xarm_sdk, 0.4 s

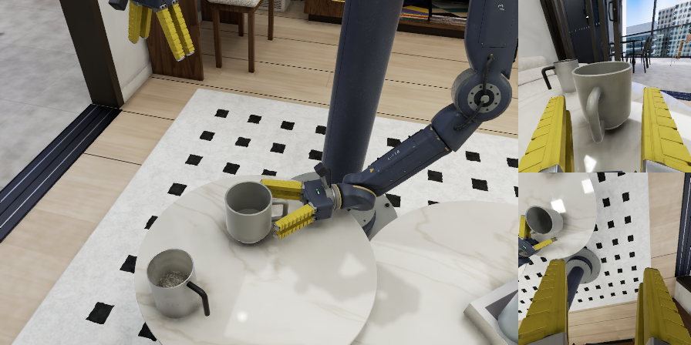R 558 -161 904, 0 0 -100, 20 -98 0, 110. L 514 138 590, 87 -49 0, -49 -87 0, 110. Camera 974 606 1325, -50 -53 -68, -74 68 1
right.set_servo_cartesian([557.7, -160.8, 904.4, -180.0, 0.0, 11.8])
right.set_gripper_position(849)
left.set_servo_cartesian([514.5, 137.9, 590.2, 145.7, -89.7, 5.0])
left.set_gripper_position(850)

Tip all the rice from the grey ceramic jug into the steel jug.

right.set_servo_cartesian([557.5, -160.8, 904.3, -180.0, 0.0, 11.8])
right.set_gripper_position(850)
left.set_servo_cartesian([473.6, 160.0, 604.5, 99.4, -89.8, 51.3])
